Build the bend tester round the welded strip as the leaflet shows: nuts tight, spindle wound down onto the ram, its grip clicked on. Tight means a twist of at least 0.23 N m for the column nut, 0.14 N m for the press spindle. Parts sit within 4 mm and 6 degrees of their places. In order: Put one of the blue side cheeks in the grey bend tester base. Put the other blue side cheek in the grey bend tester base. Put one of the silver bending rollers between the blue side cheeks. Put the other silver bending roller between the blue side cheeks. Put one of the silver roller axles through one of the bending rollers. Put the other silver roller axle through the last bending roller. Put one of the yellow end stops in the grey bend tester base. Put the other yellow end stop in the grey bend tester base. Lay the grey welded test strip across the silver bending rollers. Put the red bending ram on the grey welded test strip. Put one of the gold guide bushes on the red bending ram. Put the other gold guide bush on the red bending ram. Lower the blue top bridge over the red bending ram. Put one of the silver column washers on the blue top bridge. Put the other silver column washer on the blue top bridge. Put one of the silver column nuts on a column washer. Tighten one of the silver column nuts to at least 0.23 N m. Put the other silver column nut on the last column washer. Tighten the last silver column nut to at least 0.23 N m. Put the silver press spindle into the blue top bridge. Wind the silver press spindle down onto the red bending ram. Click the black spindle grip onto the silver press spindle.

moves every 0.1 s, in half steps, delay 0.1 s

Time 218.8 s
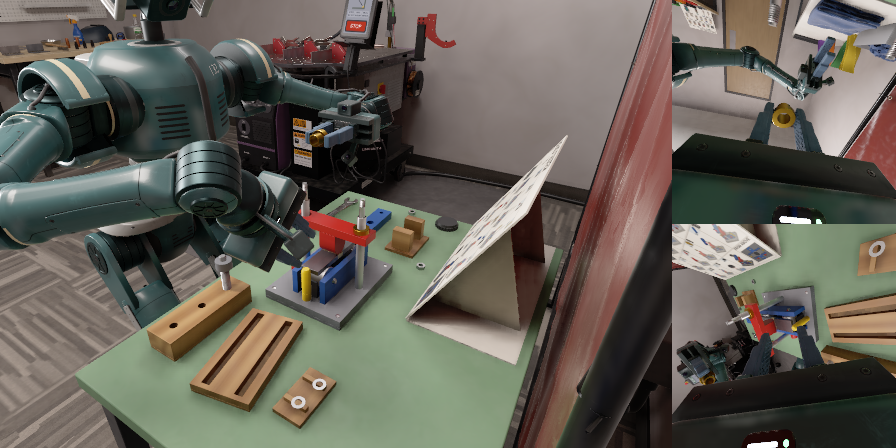C529 R485583379535578552459563434036e394554352 L492555423447499415585503447029e513571545

R508548460471500517500
R510552463471500519500
R510554465471500519500
R510554465471500517500
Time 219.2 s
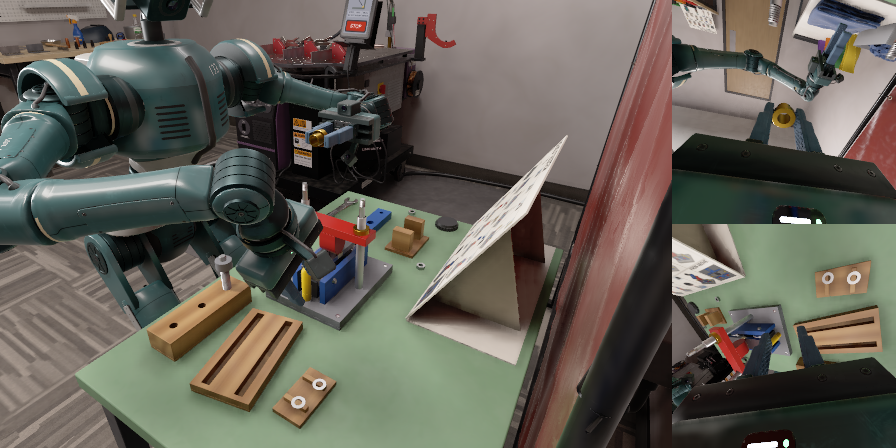C529 R487594370522592533452540422036e402553354 L492555423447499415585503447029e513571545

R510556465471500517500
R510556465471500517500e539494514
R511556467473502517500
R509548474477502515500
